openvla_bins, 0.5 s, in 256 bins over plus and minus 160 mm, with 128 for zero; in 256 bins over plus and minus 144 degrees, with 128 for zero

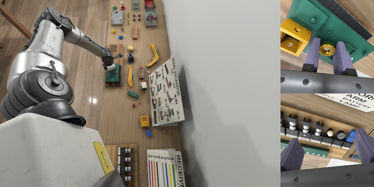R 30 555 565, -1 38 93, 50 80 -32, 94. L -216 -179 962, 0 36 93, 48 82 -31, 27. Base. Head 61 69. Camera 938, 0 -36 -93

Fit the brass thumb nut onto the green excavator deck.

128 128 128 128 128 128 255 128 128 128 128 128 128 113 128 128 128 128 128
